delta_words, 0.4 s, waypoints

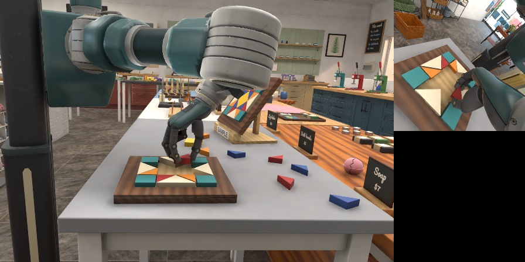R -22 214 662, 0 100 -1, -93 0 -36, 25, tips 15 25 124, 24 64 125, 6 66 125, -10 42 56, -22 42 51. Base. Camera 261, 1 22 98, 100 -5 0

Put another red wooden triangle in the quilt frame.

R right 2 down 3 away 8 tipaway 0 close 14t501508499i499496499m500496498r500500500l500500500 B500500500
